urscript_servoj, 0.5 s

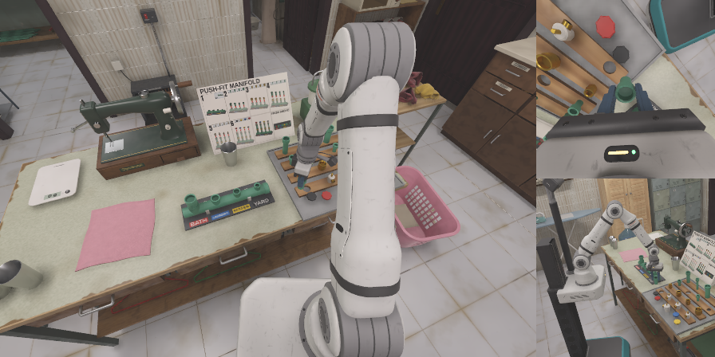R joints -4 37 115 0 29 -66, 537 31 117, 0 0 -100, -94 35 1, 33. Torso joints 580. Camera -1 151 805, 62 1 -78, 1 -100 0
servoj([-0.0630, 0.6416, 2.0036, 0.0037, 0.5010, -1.1562])
rq_move(178)
set_torso([0.580])

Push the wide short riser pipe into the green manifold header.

servoj([-0.3285, 0.6143, 1.9896, 0.0055, 0.5419, -0.8917])
rq_move(202)
